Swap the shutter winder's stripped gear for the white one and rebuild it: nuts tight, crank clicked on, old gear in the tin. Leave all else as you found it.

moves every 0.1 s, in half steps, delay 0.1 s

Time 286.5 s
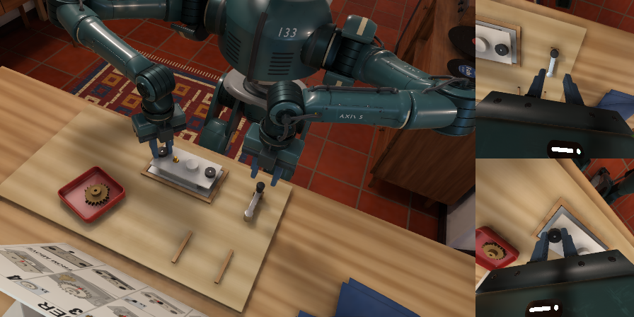C551 R471673393500600500587500549025e416611444 L530657365499600500592501460036e606598367

R500502500500548500500
R500502500500578500500
R500502500500598500500e505490497
R500502500500606500500
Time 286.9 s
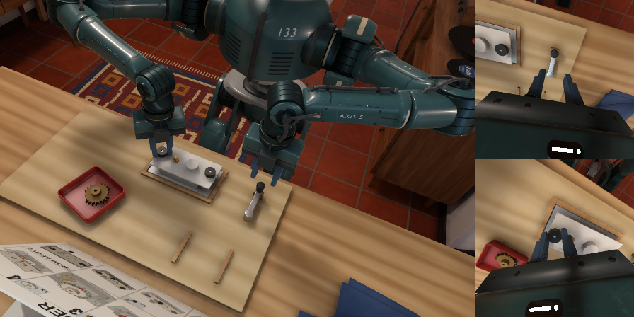C551 R471673393500600500600500509025e416610444 L530657365499600500592501460036e606598367

R500502500500610500500
R500502500500612500500
R500502500500612500500e502490500
R500502500500610500500
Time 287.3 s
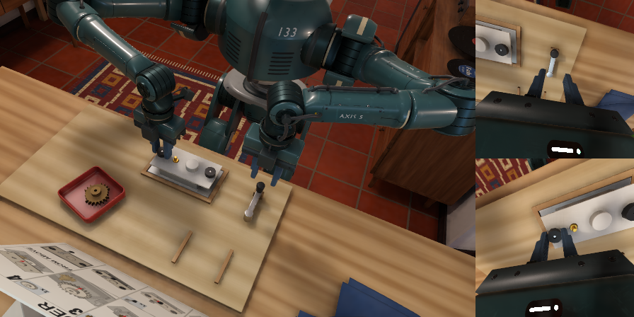C551 R471673393500600500582500442025e417609444 L531657365499600500592501460036e606598367

R502502500500610500500
R502502500500610500500e502492498
R502502500500610500500
R502502500500610500500
